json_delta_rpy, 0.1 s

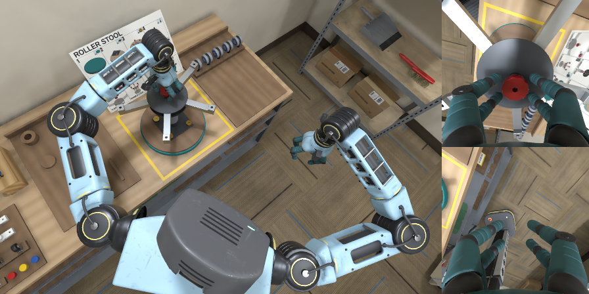R 404 -270 1126, 0 -1 -100, -12 -99 1, 36, tips 19 -26 131, 19 26 131, -19 26 131, -19 -26 131. L 553 233 1084, 0 1 -100, 42 91 1, 43, tips 19 30 131, 19 -30 131, -19 -30 130, -19 30 131. Base. Camera 83 10 1861, 36 -1 -93, 19 -98 9

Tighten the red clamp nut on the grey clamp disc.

{"right": {"grip": 0.32}, "left": {"position": {"x": -0.4, "y": 0.0, "z": -0.2}, "rotation": {"roll": -0.3, "pitch": -0.1, "yaw": 12.9}, "grip": 0.20, "thumb": {"thumb_x": 0.0, "thumb_y": -5.0, "thumb_z": 0.0}, "index": {"index_x": 0.0, "index_y": 4.5, "index_z": 0.0}, "middle": {"middle_x": 0.0, "middle_y": 5.0, "middle_z": 0.0}, "ring": {"ring_x": 0.0, "ring_y": -5.0, "ring_z": 0.0}}}
